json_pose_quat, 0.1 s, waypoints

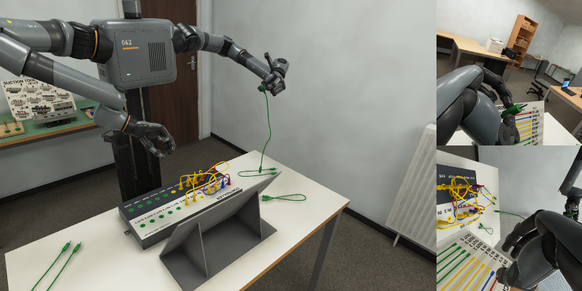R 384 -81 319, 70 25 -67, -33 94 0, 25, tips 17 26 124, 25 67 125, 6 67 125, -13 40 67. L 422 352 471, -8 -88 -47, -97 18 -17, 1, tips 18 -33 107, 25 -56 108, 6 -44 66, -13 -42 58. Base. Camera 1104 -448 763, -68 57 -46, 63 77 2
{"right": {"position": [0.384, -0.081, 0.319], "rotation": [0.400, -0.151, 0.901, 0.069], "gripper": 0.025, "thumb": [0.017, 0.026, 0.124], "index": [0.025, 0.067, 0.125], "middle": [0.006, 0.067, 0.125], "ring": [-0.013, 0.040, 0.067]}, "left": {"position": [0.422, 0.352, 0.471], "rotation": [0.347, 0.512, -0.686, 0.383], "gripper": 0.001, "thumb": [0.018, -0.033, 0.107], "index": [0.025, -0.056, 0.108], "middle": [0.006, -0.044, 0.066], "ring": [-0.013, -0.042, 0.058]}, "base": [0.000, 0.000, 0.000]}

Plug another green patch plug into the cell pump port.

{"right": {"position": [0.384, -0.082, 0.318], "thumb": [0.016, 0.025, 0.124], "index": [0.026, 0.068, 0.125], "middle": [0.006, 0.068, 0.124]}, "left": {"position": [0.440, 0.327, 0.510], "rotation": [0.364, 0.484, -0.703, 0.373], "gripper": 0.000, "thumb": [0.018, -0.037, 0.106], "index": [0.025, -0.052, 0.106], "middle": [0.006, -0.044, 0.067], "ring": [-0.013, -0.041, 0.059]}, "base": [0.000, 0.000, -0.001]}
